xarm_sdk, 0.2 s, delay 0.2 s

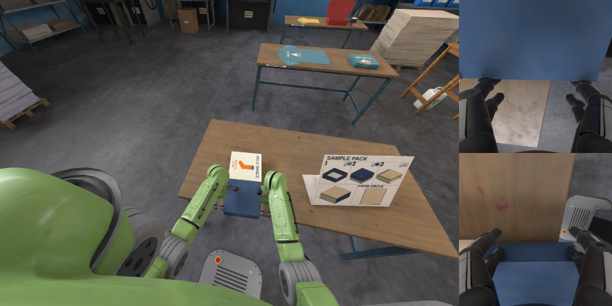R 439 -68 48, 4 0 -100, -98 -17 -4, 111, tips 18 -64 146, 18 64 147, -18 64 146, -18 -64 147. L 401 161 47, 5 0 -100, -98 -17 -5, 112, tips 18 64 147, 18 -64 146, -18 -64 146, -18 64 147. Base. Camera 103 22 851, 59 18 -79, 30 -96 0
right.set_servo_cartesian([439.1, -67.8, 47.8, -177.5, -0.2, -80.2])
right.set_gripper_position(750)
right.move_thumb(18.4, -63.7, 146.5)
right.move_index(18.4, 63.6, 146.8)
right.move_middle(-18.4, 63.8, 146.5)
right.move_ring(-18.4, -64.1, 146.5)
left.set_servo_cartesian([400.6, 161.0, 47.3, -177.3, -0.2, -80.4])
left.set_gripper_position(753)
left.move_thumb(18.2, 64.1, 146.7)
left.move_index(18.4, -63.7, 146.4)
left.move_middle(-18.4, -63.8, 146.2)
left.move_ring(-18.4, 64.0, 147.0)
base.move(0.0, 0.0, 0.0)

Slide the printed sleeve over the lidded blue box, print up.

right.set_servo_cartesian([444.3, -62.3, 47.3, -177.6, -0.2, -80.2])
right.set_gripper_position(749)
right.move_thumb(18.4, -64.3, 146.7)
right.move_middle(-18.4, 62.8, 147.2)
right.move_ring(-18.4, -66.1, 146.1)
left.set_servo_cartesian([408.4, 157.9, 47.7, -177.4, -0.2, -80.4])
left.set_gripper_position(751)
left.move_thumb(19.7, 62.6, 147.8)
left.move_index(18.4, -65.3, 145.9)
left.move_middle(-18.4, -63.6, 146.2)
left.move_ring(-18.4, 64.2, 147.0)
base.move(-0.1, 0.0, 0.0)
